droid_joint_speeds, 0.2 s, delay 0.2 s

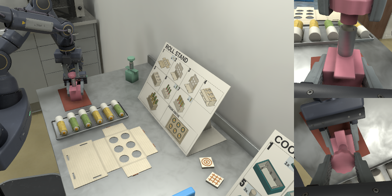R joints -71 53 -38 82 17 67 131, 389 128 1014, -1 1 -100, 99 -14 -1, 37. L joints 30 45 6 112 50 64 25, 388 117 922, -1 -97 -26, -100 1 0, 51. Torso joints 530. Base. Camera 537 -944 1610, 15 80 -58, 98 -19 -1

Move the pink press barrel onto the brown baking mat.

[0.00, 0.00, 0.00, 0.00, 0.00, 0.01, 0.01, 0.58, 0.00, 0.00, 0.00, 0.00, 0.00, 0.00, 0.00, 0.63, 0.000, 0.000, 0.000, 0.00]
